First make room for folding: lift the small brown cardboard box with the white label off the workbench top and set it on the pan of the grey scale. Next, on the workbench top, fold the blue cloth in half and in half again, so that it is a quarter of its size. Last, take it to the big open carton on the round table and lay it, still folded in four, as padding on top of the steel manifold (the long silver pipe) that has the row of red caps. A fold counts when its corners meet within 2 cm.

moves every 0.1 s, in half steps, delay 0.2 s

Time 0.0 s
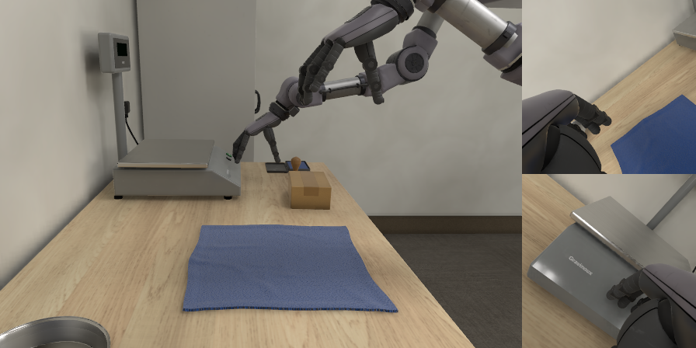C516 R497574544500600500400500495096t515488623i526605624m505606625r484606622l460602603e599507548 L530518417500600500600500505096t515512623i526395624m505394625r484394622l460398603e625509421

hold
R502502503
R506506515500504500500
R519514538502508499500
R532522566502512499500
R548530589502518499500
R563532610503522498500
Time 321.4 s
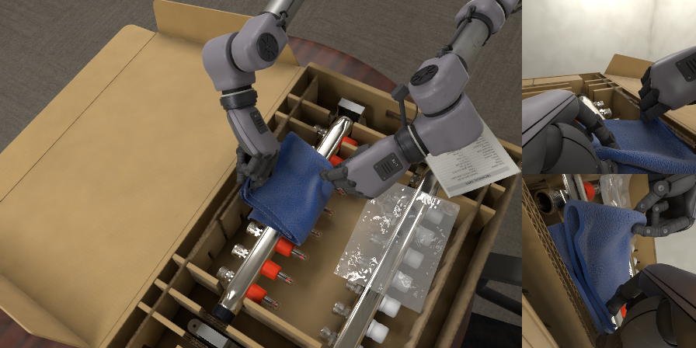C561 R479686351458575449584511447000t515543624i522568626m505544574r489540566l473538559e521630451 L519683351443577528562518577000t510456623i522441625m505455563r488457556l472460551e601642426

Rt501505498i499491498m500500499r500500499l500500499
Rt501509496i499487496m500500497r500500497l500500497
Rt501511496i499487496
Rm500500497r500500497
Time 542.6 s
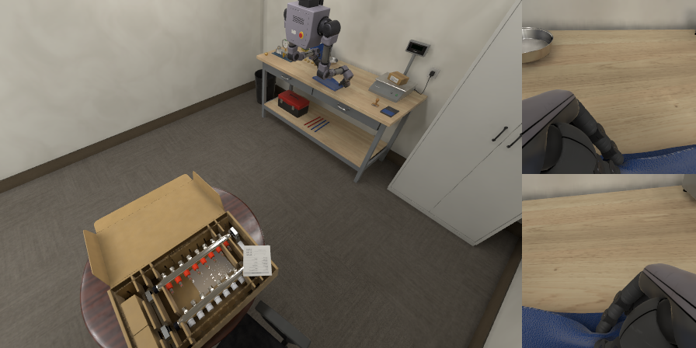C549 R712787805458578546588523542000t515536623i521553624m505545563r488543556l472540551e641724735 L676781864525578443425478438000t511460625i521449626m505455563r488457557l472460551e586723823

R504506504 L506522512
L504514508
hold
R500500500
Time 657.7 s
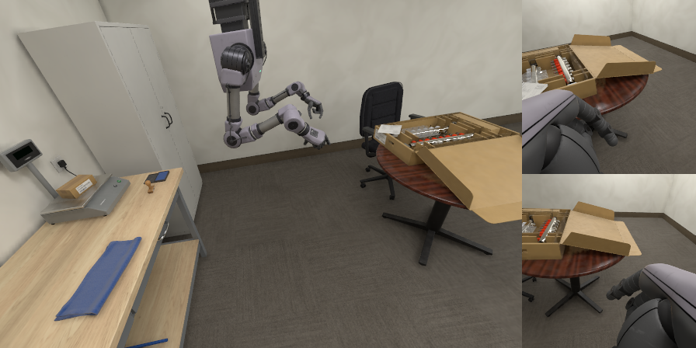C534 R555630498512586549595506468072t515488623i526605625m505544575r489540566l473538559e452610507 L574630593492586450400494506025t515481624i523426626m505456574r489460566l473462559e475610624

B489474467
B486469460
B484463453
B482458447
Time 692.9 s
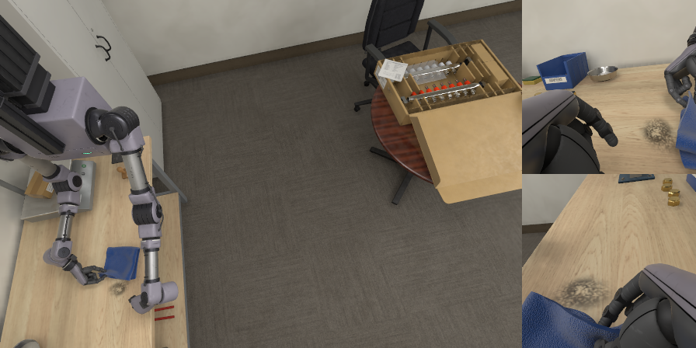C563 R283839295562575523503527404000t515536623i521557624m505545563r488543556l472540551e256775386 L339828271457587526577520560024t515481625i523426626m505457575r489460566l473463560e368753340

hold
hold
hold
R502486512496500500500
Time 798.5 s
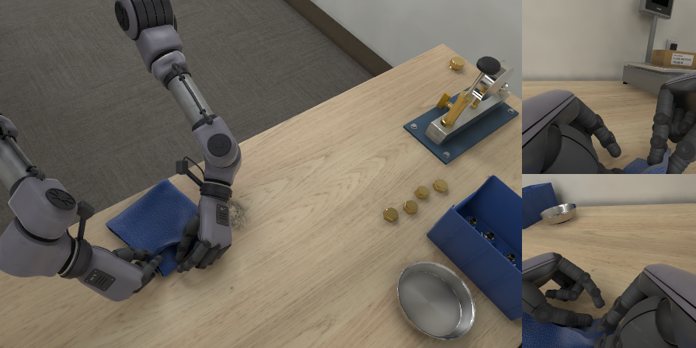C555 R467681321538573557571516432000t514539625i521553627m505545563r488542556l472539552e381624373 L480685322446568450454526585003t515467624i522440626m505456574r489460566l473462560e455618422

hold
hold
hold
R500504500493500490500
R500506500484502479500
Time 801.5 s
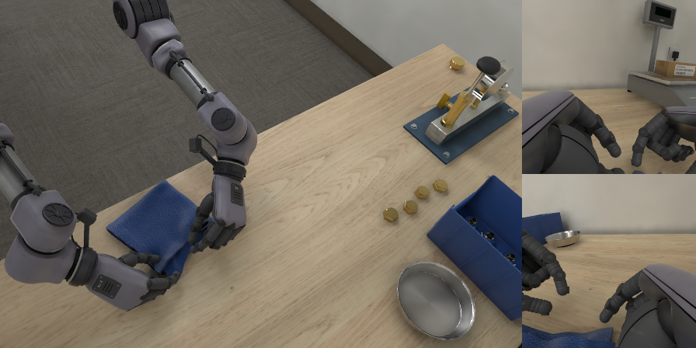C555 R472684317552572546572492431025t515517625i523570626m505543574r489540566l473537559e381624370 L486675328446568450454526585003t515466624i522440626m505456574r489460566l473462560e452622429

Rt498505499
hold
Rt497504499
hold
L500500502502500500500t500502500i500499500
L501500516508496503500t500505500i500495500
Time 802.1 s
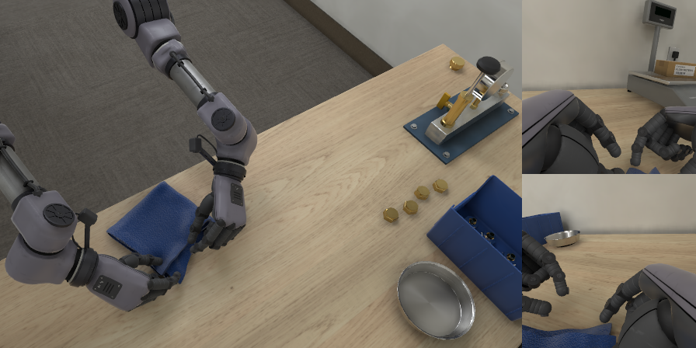C555 R472684317552572546572492431019t515523624i523570626m505543574r489540566l473537559e381624370 L486675328446568450454526585003t515466624i522440626m505456574r489460566l473462560e452622429

L501498536519492509500t500508500i501492500
L502500550527488512500t500508500i501492500
Rt498501500 L504500552529486514500
L503514544523488510500i500498500
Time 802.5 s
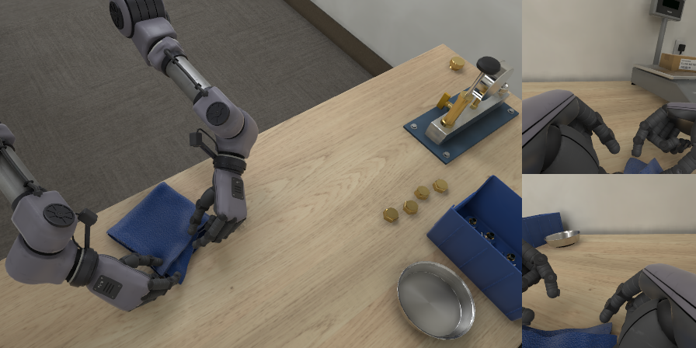C555 R472684317552572546572492431018t515524624i523570626m505543574r489540566l473537559e381624370 L486675333445570455450516585012t515472624i522435625m505456574r489460566l473462560e449624431

L500532532513494507500
Rt499500500 L499538518506498504500
L501530508
Rt499499500 L500520500
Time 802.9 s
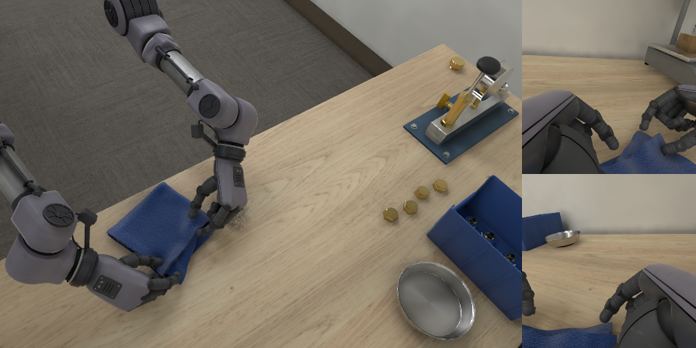C555 R472684317552572546572492431018t515524624i523570626m505543574r489540566l473537559e381624369 L487679341443572460444501583017t515476624i522431626m505456574r489460566l473462560e445626436

L500516500
L502510500
Rt498499500 L500506500
Rt498499500
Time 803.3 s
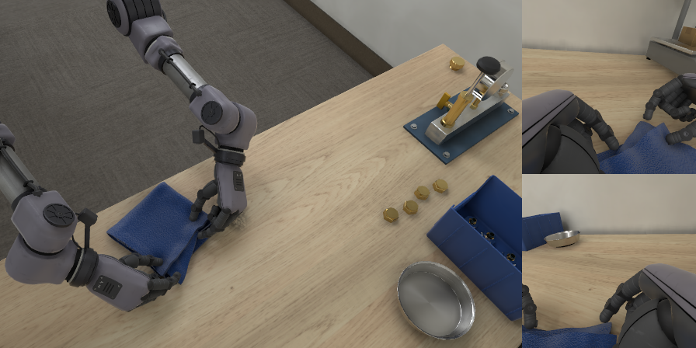C555 R472684317552572546572492431018t515523624i523570626m505543574r489540566l473537559e381624369 L487683341444573461444501583017t515476624i522431626m505456574r489460566l473462560e446626436

hold
Rt498498500
Lt500500501
hold
L500502500504500502500
L500506498510500505500t500499500
L500506498510500505500
hold
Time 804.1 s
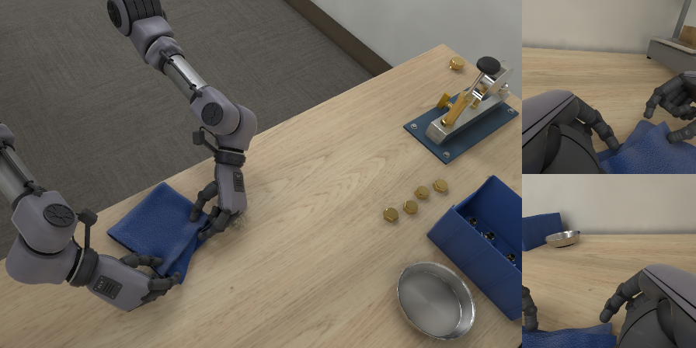C555 R472684317552572546572492431019t515523624i523570626m505543574r489540566l473537559e381624369 L487683341443573461444500583017t515476625i522431626m505456574r489460566l473462560e447626435

R498502502t499498501
hold
Lt499498500
L498502502t500495500i500504500
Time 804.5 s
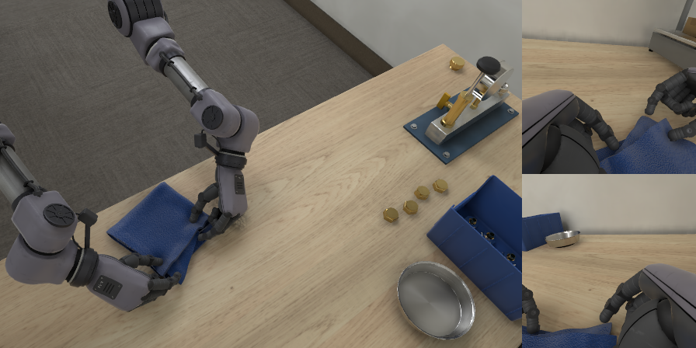C555 R472684316552572546572492431019t515523624i523570626m505543574r489540566l473537559e381624369 L487684341442573465444495583016t515475625i522431626m505456574r489460566l473462560e448625434

Lt500494500i500505500
L496502504t500494500
Rt498497500 L496500504t500494499i500505500
L494500506t499494499i499505500
L496500506t499494500i499505500
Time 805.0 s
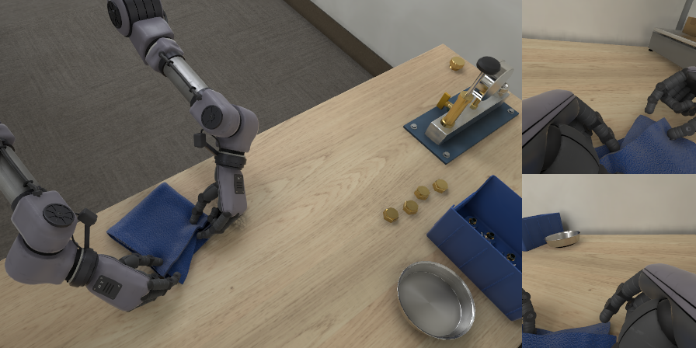C555 R472684316552572546572492431019t515523625i523570626m505543574r489540566l473537559e381624369 L487684341442573465444495583010t516471625i522435626m505456574r489460566l473462560e447625434

L496502506i499505500
L496502506t500495500i500506500
Rt498497500 L494500506t500494500i500506500
L494500506t499494499i499507499
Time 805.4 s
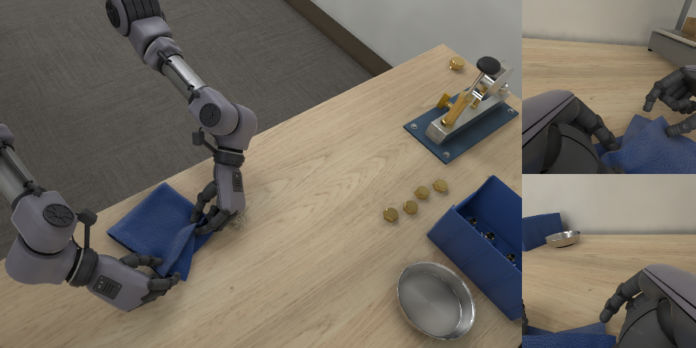C555 R472684316552572546572492431019t515523625i523570626m505543574r489540566l473537559e381624369 L486684343442573465444495583002t515465625i522441626m505456574r489460566l473462560e446626435

L494500506t499493500i499508499
Lt499492499i499509498
L496502504t500492499i500504499
Li499509497
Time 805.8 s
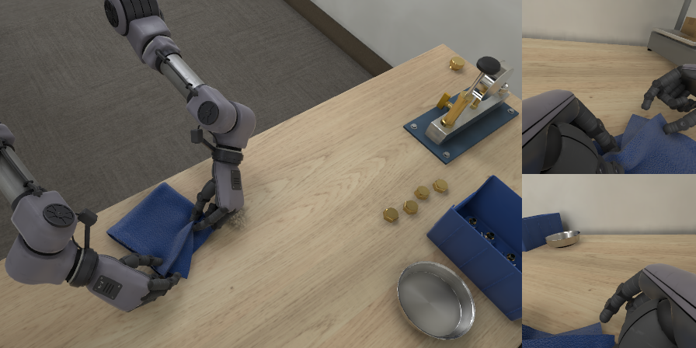C555 R472684316552572546572492431020t515522624i523570626m505543574r489540566l473537559e381624369 L485684344442573465444495582000t515461625i521444627m505456574r489460566l473462560e445626436

Lt501488496i499514495m500500498r500500498l500500499
Lt501485494i498519493m500500497r500500497l500500497
Lt501484494i498520493m500500497
Rt498498500 Lm500500497r500500497
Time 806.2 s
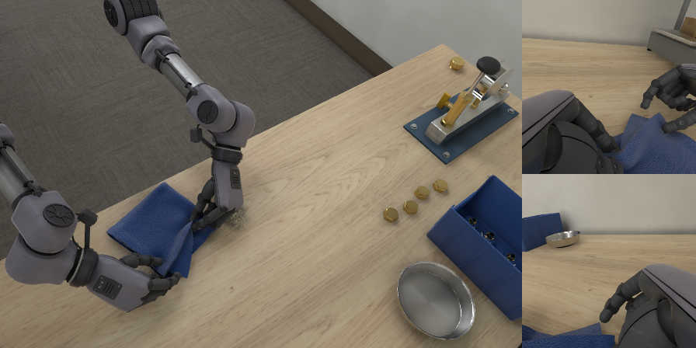C555 R472684316552572546572492431020t515522624i523570626m505543574r489540566l473537559e381624369 L485684344442573465444495583000t515459626i521444627m505456573r489460565l473462559e444626437

Lm500500497r500500497l500500498
R498500502t498495499i500503500 L498498502m500500497l500500498
R498490502t499491499i501506500 L498488502m500500497r500500497l500500498
R498480504t499488499i501508500 L496478504m500500497l500500498
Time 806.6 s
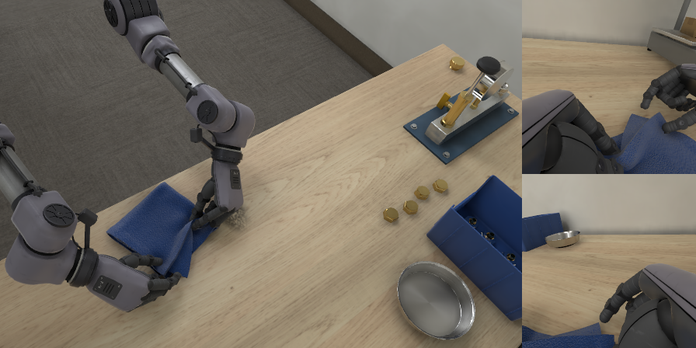C555 R472684316552572546572492431020t515522624i523571626m505543574r489540566l473537559e381624369 L485684344442573465444495583000t515460626i521446627m505456569r489460561l473462556e444626437

R502474504502500502500t499490500 L496472504m500500497r500499497l500499498
R506476506504500506500t500495500 L498472502m500500497l500499498
R510476505507500510500t501502501 L498472502500500500500m500500497r500499498l500499498
R513478509511500513500t501504501 L498472502m500499498r500499498l500499498
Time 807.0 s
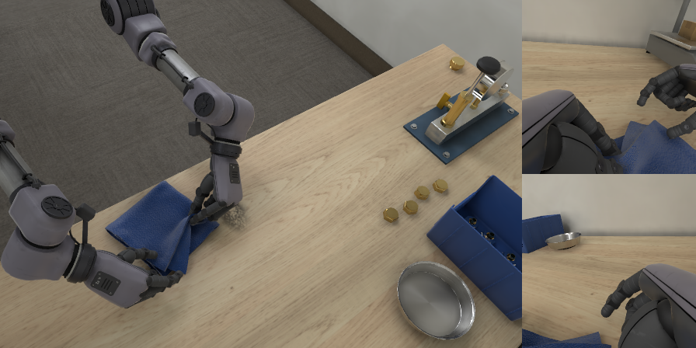C555 R472680317551572547572494431035t514510624i523578626m505543574r489540566l473537559e381624371 L484680345442573465444495582000t514460626i521446627m505456565r488459558l473462553e443627438

R513482511513500517500 L494472504
R513486511511500515500 L496476502r500499499l500499499
R508492505507500510500 L498488502
Lr500499500
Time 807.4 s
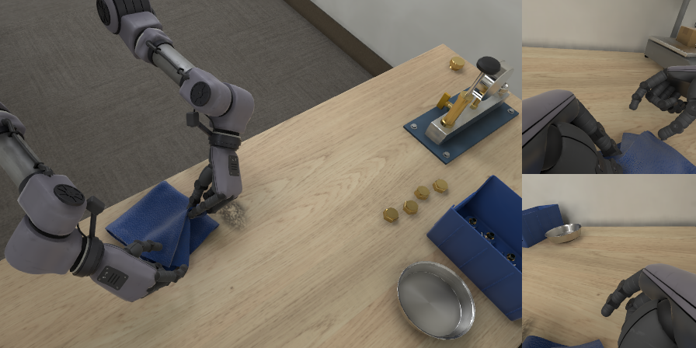C555 R474676319544573552572506431032t515514625i523579626m505543574r489540566l473537559e385623372 L484674346442573465443495582000t514460626i521446627m505455563r488458556l472461551e440627438

hold
L500500500
L500504498
L500514494
L497524490
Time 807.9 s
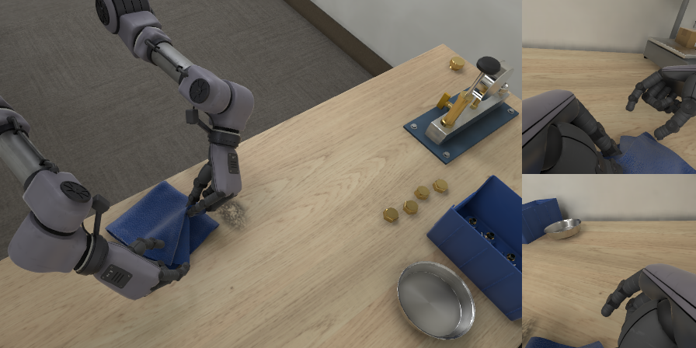C555 R475675320542573554572509431032t515514625i523579626m505543574r489540566l473537559e387622372 L483673346442573465444495582000t514460626i521446627m505455563r488457556l472460551e440627438

L497530490
L497532492
L500530494
L502524496
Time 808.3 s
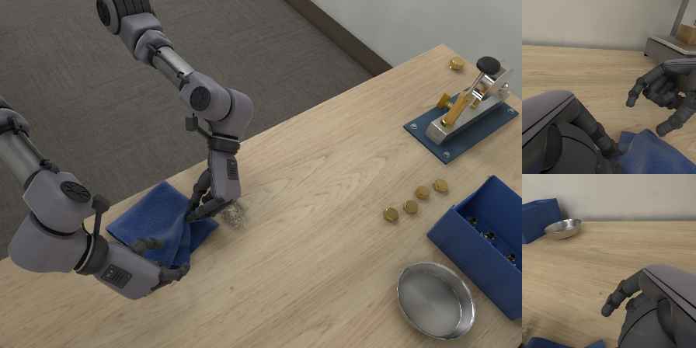C555 R475675320542573554572509431032t515514625i523579626m505543574r489540566l473537559e387622372 L483677344442573465444495582000t514460626i521446627m505455563r488457556l472460551e441627437

hold
L500504500
hold
hold
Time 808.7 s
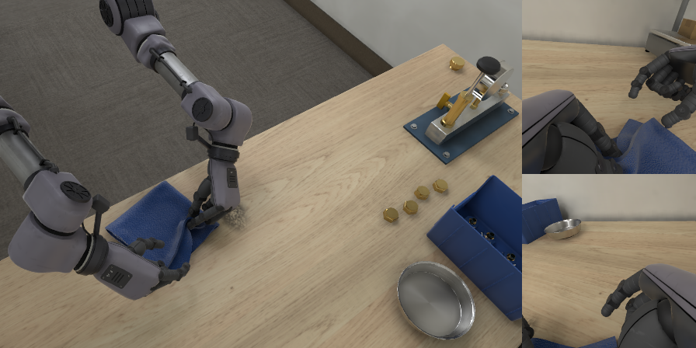C555 R475675320542573554572509431032t515514625i523579626m505543574r489540566l473537559e387622372 L483682343442573465444495583000t513460626i521446627m505455563r488457556l472460551e442626436

R513504489502498506500t501502500i500497500
R525508480507498512500t500505500i499494500
R528512476507500512500t500508500i499491500
R521522482507500510500t500510500i499490500
R511534491t500504500i499495500
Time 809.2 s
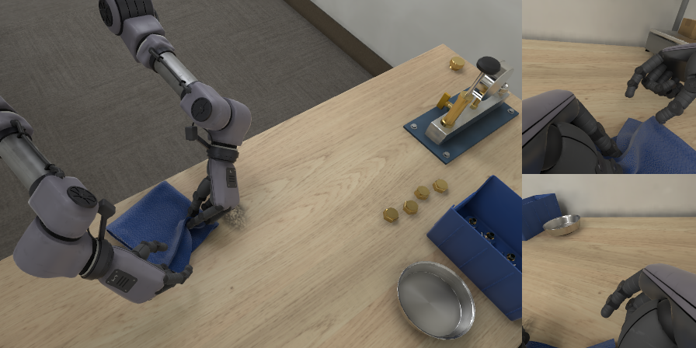C555 R477676318539573556572514432029t515516625i523576626m505543574r489540566l473537559e390620368 L483682343442573465444495582000t513460626i521446627m505455563r488457556l472460551e442626436

R506536496t500504500i500496500
R500532500t500501500
R496524502t500506499i499494499m500500499r500501499l500500499
R496516502t500502500i500499500m500501500r500501500l500500501
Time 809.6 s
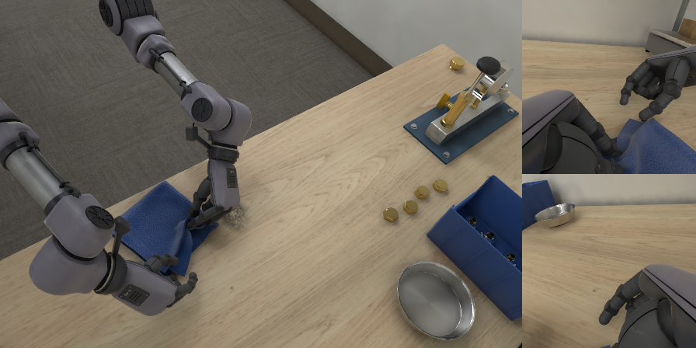C555 R480682316536573558571519432017t515523625i522568626m505543574r489540566l473537559e395614361 L483682343442573465444495582000t513460626i521446627m505455563r488457556l472460551e442626436

R498512502t500502500i500501500
R500508502m500500501l500500501
R500506500
hold
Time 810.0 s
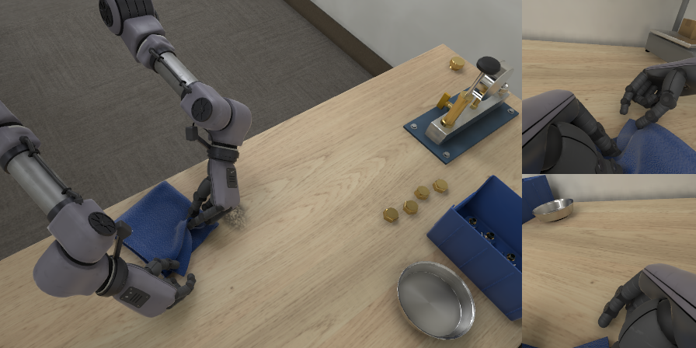C555 R480686316536573558571519432013t515527624i522565625m505544574r489540566l473537560e396613360 L483682343442573465444495582000t513460626i521446627m505455563r488457556l472460551e442626436

hold
hold
R500502502502500504500
R500504502505500508500
R500504500504500506500t499500500
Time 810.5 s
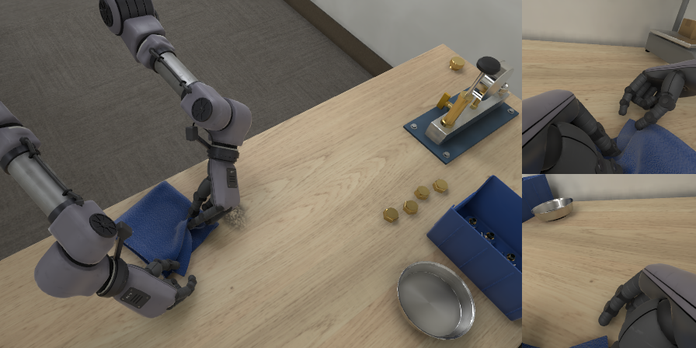C555 R480687316536573558571519432013t515527625i522566625m505544575r489541566l473537560e396613359 L483682343442573465444495582000t513460626i521446627m505455563r488457556l472460551e442626436

hold
hold
R496504504502502504500t499503499i500499500
R494504506502502506500t500506500i500496500
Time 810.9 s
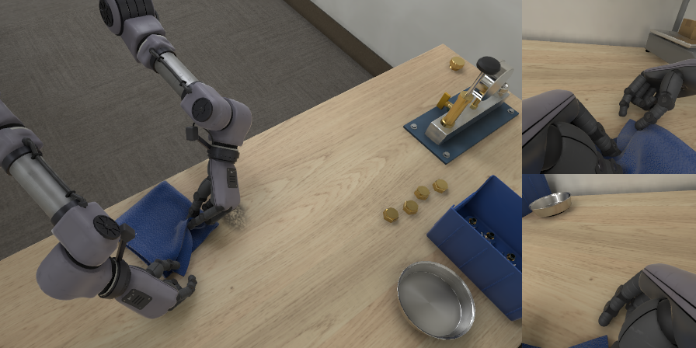C555 R480687316534572560570523433013t515527625i522566625m505544575r489541566l473537560e397611358 L483682343442573465444495582000t513460626i521446627m505455563r488457556l472460551e442626436

R492504507505500508500
R492504507505500508500t500504500i500496500
R492502507t500505500i500496500
R493502509502500504500t499505500i499496500
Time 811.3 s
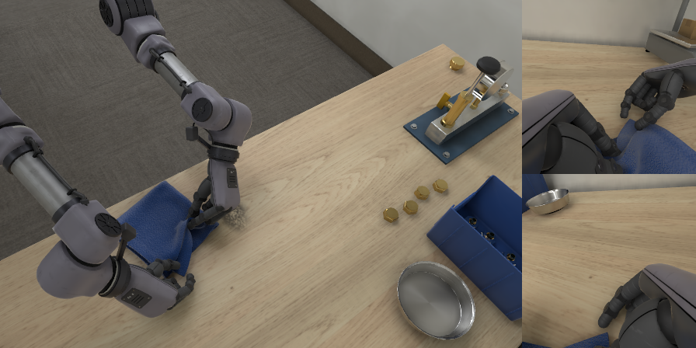C555 R479687317532572561569526433008t516531625i522563625m505544575r489541566l473537560e398611358 L483682343442573465444495582000t513460626i521446627m505455563r488457556l472460551e442626436

R493500509i500496500
Rt499504500i500496500
R496500504t499504500i500495500
Rt499504500i500495500
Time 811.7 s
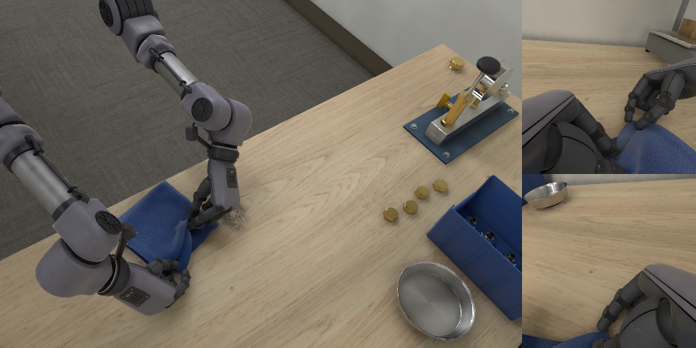C555 R478687318530572562568529433000t516537624i521558625m505544575r489541566l473537560e397612359 L483682343442573465444495582000t513460626i521446627m505455563r488457556l472460551e442626436

Rt499505500i500495500
Rt499506500i500495500
R500502502t499507500i499494499
Rt499507499i499494498
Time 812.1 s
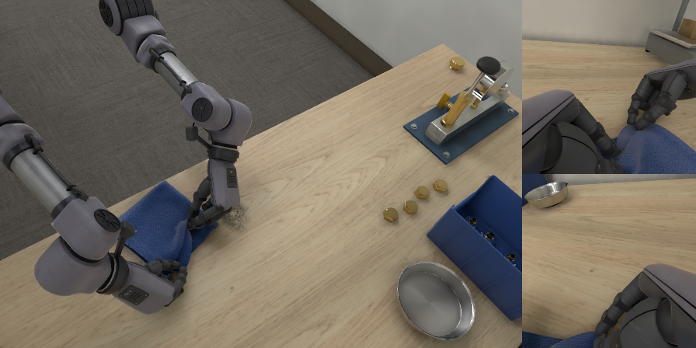C555 R477686318530572562568529433000t516540625i521554626m505544575r489541566l473537560e397613360 L483682343442573465444495582000t513460626i521446627m505455563r488457556l472460551e442626436

Rt500507498m500500499
Rt500512496i499491497m500500498r500500498l500500498
R500502502t500514495i499489496m500500497r500500497
R500494500t500506497i500496498m500500498r500500498
